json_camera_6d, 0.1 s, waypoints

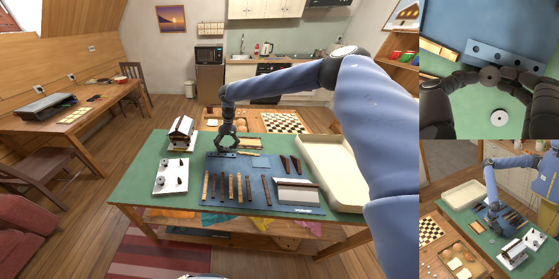R 107 62 898, 0 90 44, -99 7 -14, 34, tips 0 -29 159, 15 28 160, -15 26 160. Base. Camera 1479, -2 -76 -65
{"arm": {"position": [0.107, 0.062, 0.898], "rotation": [0.155, 0.435, -0.887, -0.988, 0.069, -0.139], "gripper": 0.034, "thumb": [0.000, -0.029, 0.159], "index": [0.015, 0.028, 0.160], "middle": [-0.015, 0.026, 0.160]}, "base": [0.000, 0.000, 0.000]}

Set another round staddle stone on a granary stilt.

{"arm": {"position": [0.107, 0.052, 0.889], "rotation": [0.141, 0.430, -0.892, -0.990, 0.062, -0.126], "gripper": 0.020, "thumb": [0.000, -0.024, 0.157], "index": [0.015, 0.023, 0.158], "middle": [-0.015, 0.022, 0.159]}, "base": [0.000, 0.000, 0.000]}
